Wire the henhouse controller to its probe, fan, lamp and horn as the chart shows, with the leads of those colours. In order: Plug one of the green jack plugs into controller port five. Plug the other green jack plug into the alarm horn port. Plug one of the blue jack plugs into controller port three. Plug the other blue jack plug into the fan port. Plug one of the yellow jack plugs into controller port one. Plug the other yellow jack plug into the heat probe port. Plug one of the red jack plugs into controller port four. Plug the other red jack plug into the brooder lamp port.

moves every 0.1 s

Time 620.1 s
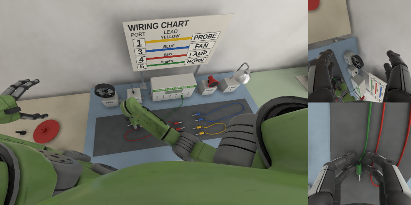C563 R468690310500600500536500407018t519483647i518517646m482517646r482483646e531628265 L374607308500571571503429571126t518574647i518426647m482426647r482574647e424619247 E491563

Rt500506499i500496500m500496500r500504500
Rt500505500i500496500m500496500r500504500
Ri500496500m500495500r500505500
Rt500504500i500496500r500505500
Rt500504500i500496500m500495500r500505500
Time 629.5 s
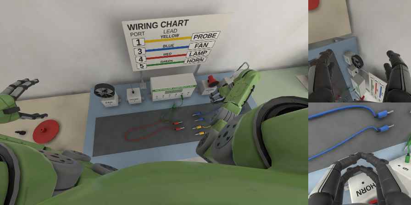C563 R598681348466594495406466501000t519500645i518506647m482505643r482495643e571620290 L374606308500571571503429571126t518574647i518426647m482426647r482574647e424618247 E491563

R497492494499501499500t499520487i500465475m500475484r500525483
R493484490499502498500t499506495i500482488m500489494r500511493
R486481489499504497500t500489501i500503498m500506502r500494502
R478482489498505496500t500483502i500512500m500513503r500487503
R472483490497507495500m500512503
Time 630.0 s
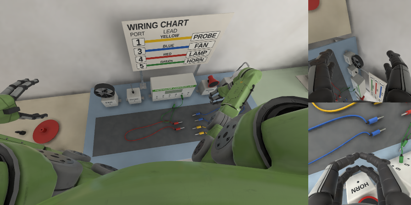C563 R593674344470595496405470507001t519491645i518508645m482509644r482491645e566621285 L374606308500571571503429571126t518574647i518426647m482426647r482574647e424618247 E491563

R468484492497507495500
R464487493496508495500
R460489492496508495500
R458491492496508495500
R457492493496509494500
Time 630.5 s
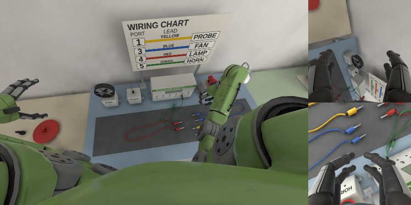C563 R574668340480598494404481522020t518482647i518518647m482517646r482482646e554622276 L374606308500571571503429571126t518574647i518426647m482426647r482574647e424618247 E491563

R455495494496509494500
R453497495496508495500
R454499496497508495500
R457500497497508495500
R458503498497507496500
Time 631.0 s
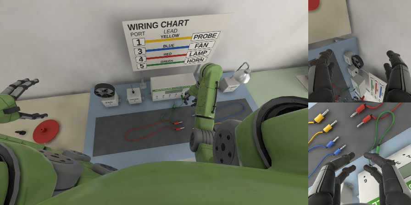C563 R551666337490599490407494537020t518482647i518518647m482518646r482482646e546624270 L374606308500571571503429571126t518574647i518426647m482426647r482574647e424618247 E491563

R459506499497506496500
R462510499498505497500
R466513499499504498500
R473517500
R479521502
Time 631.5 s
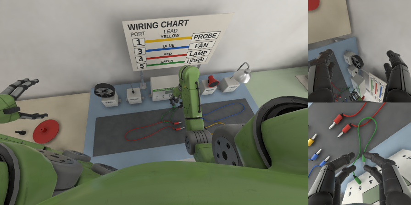C563 R534671337495599488411501545020t518482647i518518647m482518646r482482646e543629271 L374606308500571571503429571126t518574647i518426647m482426647r482574647e424618247 E491563

R487522502
R494520502
R498512501
hold
hold
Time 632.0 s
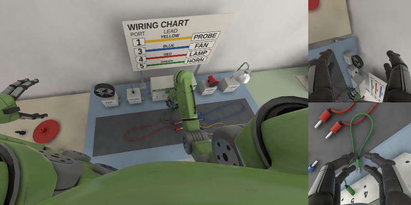C563 R529680338494599488411500545020t518482647i518518647m482518646r482482646e542635271 L374606308500571571503429571126t518574647i518426647m482426647r482574647e424618247 E491563

hold
R501500499
hold
R502503499
R503507499
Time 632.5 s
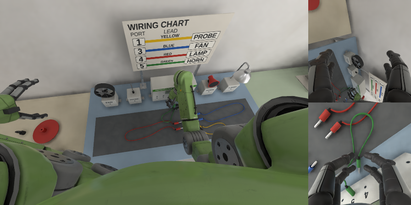C563 R529681338494599488410500545020t518482647i518518647m482518646r482482646e542635271 L374606308500571571503429571126t518574647i518426647m482426647r482574647e424618247 E491563

R503512499
R502514500
R501513500
R501511500
R501508498
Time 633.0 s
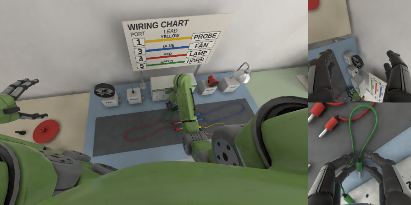C563 R530688338494599488410500545020t518482647i518518647m482518646r482482646e542637271 L374606308500571571503429571126t518574647i518426647m482426647r482574647e424618247 E491563

R500505497
R500503496
R500501496
R500500496
R499500496
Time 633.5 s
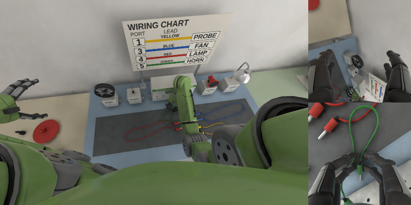C563 R529689337494599488410500545020t518482647i518518647m482518646r482482646e542638269 L374606308500571571503429571126t518574647i518426647m482426647r482574647e424618247 E491563

R499500497
hold
Rr500500501
hold
Rr500499501
Rt500505500i500494500m500496500r500505500
hold
Rt500505500m500496500r500505500
